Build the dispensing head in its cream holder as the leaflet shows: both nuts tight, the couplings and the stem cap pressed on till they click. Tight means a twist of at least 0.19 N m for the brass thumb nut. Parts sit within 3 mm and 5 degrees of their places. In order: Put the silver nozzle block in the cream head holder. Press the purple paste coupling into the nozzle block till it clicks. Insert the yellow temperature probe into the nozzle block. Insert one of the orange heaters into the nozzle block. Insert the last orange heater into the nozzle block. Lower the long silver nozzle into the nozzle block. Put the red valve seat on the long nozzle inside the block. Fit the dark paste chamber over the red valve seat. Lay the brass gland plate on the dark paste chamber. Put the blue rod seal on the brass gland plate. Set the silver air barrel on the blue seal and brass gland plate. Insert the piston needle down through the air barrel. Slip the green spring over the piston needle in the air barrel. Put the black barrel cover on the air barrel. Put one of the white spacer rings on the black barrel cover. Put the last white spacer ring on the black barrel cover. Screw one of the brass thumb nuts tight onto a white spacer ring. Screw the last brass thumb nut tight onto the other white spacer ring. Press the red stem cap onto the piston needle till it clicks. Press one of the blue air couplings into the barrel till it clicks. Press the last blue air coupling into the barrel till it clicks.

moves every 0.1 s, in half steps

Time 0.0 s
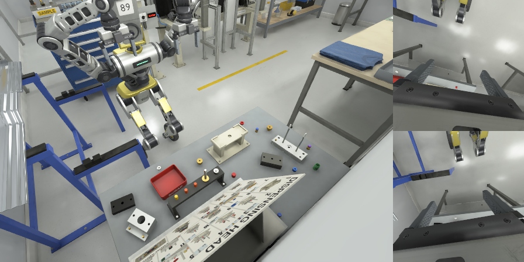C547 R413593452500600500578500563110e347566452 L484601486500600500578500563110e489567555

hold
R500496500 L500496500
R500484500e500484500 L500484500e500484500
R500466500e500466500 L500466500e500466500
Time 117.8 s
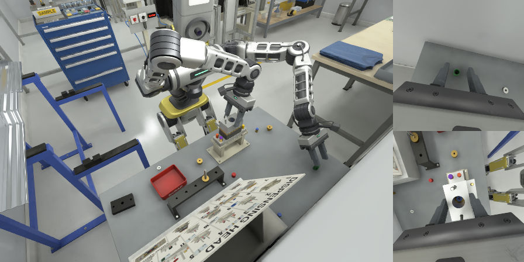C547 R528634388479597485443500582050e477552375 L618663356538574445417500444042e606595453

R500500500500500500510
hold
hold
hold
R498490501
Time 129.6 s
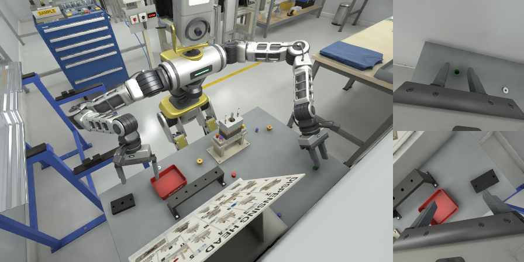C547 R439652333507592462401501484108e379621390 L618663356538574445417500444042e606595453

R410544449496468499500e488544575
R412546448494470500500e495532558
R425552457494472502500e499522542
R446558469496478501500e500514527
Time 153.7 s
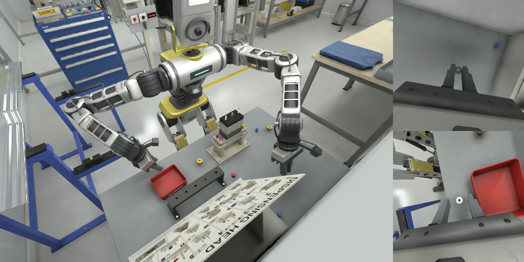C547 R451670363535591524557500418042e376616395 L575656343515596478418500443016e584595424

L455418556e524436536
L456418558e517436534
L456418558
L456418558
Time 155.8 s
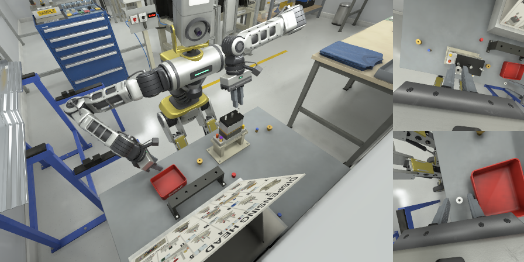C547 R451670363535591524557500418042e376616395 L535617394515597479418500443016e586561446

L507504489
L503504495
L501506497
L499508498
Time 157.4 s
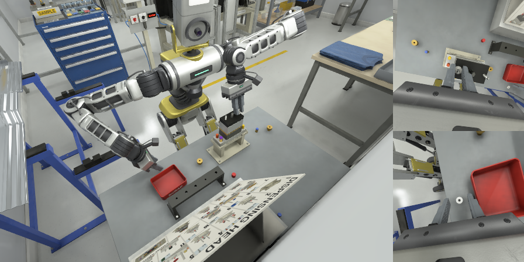C547 R451670363535591524557500418042e376616395 L536625392515597479418500443016e588564444

hold
hold
hold
L500500500500500500510
L500500500500500500507
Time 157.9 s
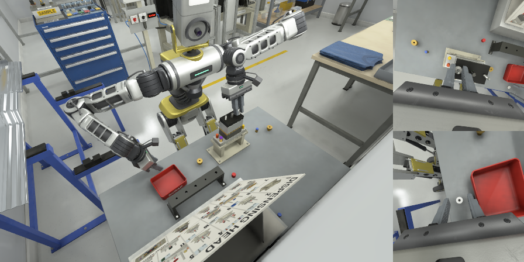C547 R451670363535591524557500418042e376616395 L536626392515597479418500443018e588564444

hold
hold
L503488501
L505464503500502500500
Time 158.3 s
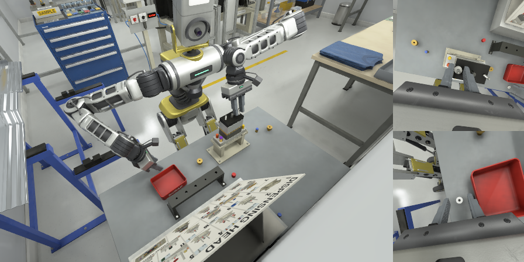C547 R451670363535591524557500418042e376616396 L536625392515597479418500443023e588564444

L519448508503508501500
L544448520507520502500
L566464529509528503500
L576490535510532505500
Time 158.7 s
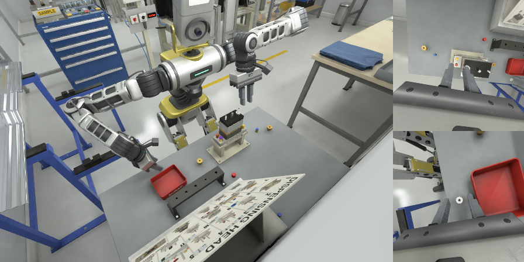C547 R450670363535591524557500418042e376616396 L545615396511598481411501454023e594565453

L579516536510534505500
L579536536511534503500e550548564
L572554534511532503500
L562570529509530501500
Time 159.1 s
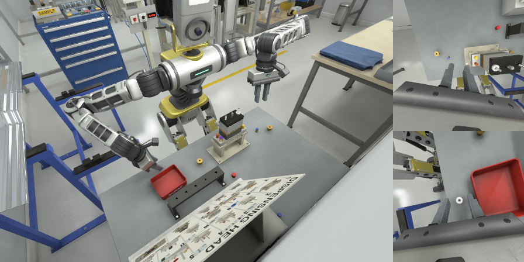C547 R451670363535591524557500418042e376616396 L561622404503599487403500477023e605576467

L557584526509526501526
L552588525509524501500
L550588524508524499500
L547588523508526499500
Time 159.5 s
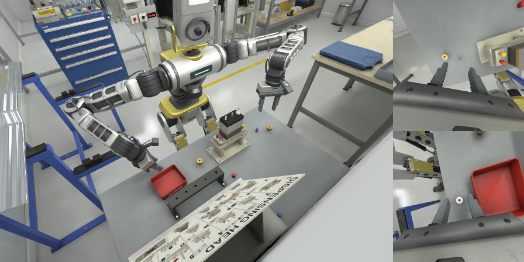C547 R451670363535591524557500418042e376616396 L572640410500600493400500496049e610588475

L547590521508524499500e509538529
L547592521508524498500
L537586518506522498500
L525576513506516500500
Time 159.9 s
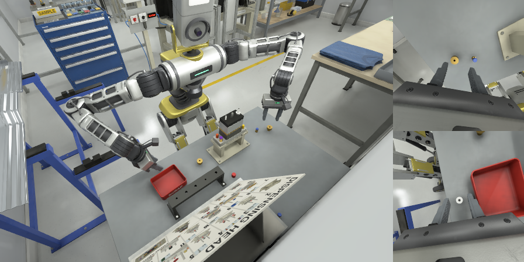C547 R451670363535591524557500418042e376616396 L581657414500600498401500512049e611596480

L514552506504510499500
L505524503
hold
hold
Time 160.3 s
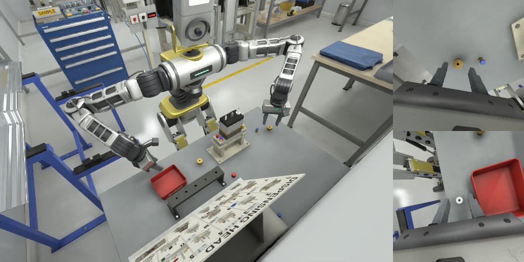C547 R451670363535591524557500418042e376616396 L583666415500600500402500518049e612599480

hold
R503512501
R503524501
R501528502
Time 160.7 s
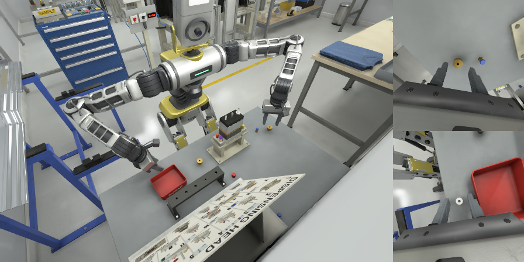C547 R451672363535591524557500418042e376616395 L583666415500600500402500518049e612599480

R500524500
R500514500
hold
hold
hold
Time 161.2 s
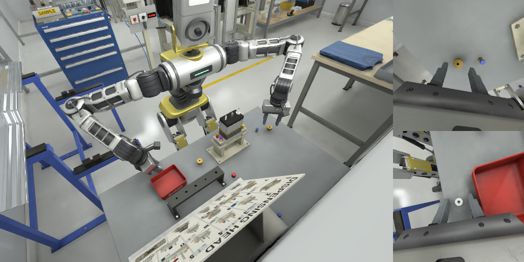C547 R451676363535591524557500418042e376615394 L583666415500600500402500518049e612599480

R500500500500500500460
R500500500500500500460
R500500500500500500470
hold
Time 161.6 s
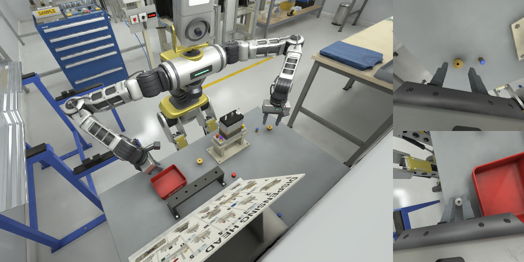C547 R451676363535591524557500418017e376615394 L583666415500600500402500518049e612599480

R503486501
R504458501
R520434502
R540418506
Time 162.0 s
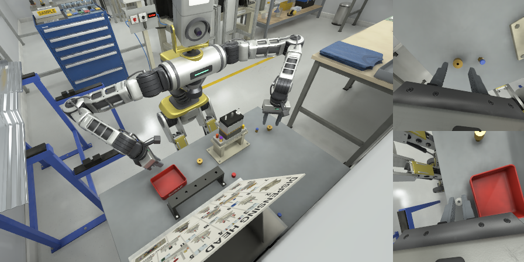C547 R454665363535591524557500418017e376615394 L583666415500600500402500518049e612599480

R560416510
R576422514
R583430516
R585432515
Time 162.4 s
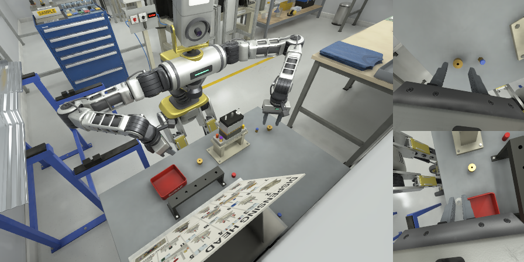C547 R470649366534591524557500418017e382609380 L583666415500600500402500518049e612599480

R585430515
R586430513
R586430513e569432432
R585430515
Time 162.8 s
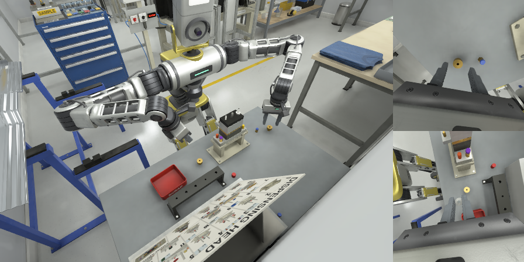C547 R486636369534591524557500418017e395596363 L583666415500600500402500518049e612599480

R583432516
R585434517
R589442522
R592452532e593438475
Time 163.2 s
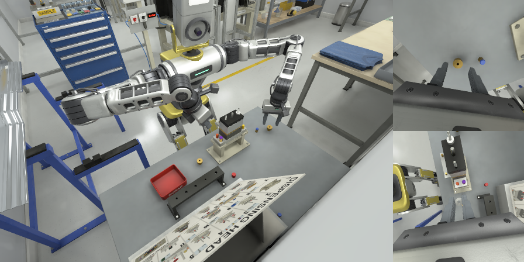C547 R506621375534591524557500418017e414582354 L583666415500600500402500518049e612599480

R590466539e589442484
R580480542e582452493
R556492532
R526498515
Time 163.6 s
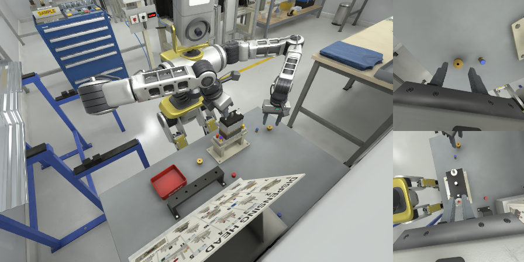C547 R520617382534591524557500418017e431571352 L583666415500600500402500518049e612599480

hold
hold
hold
R505500503
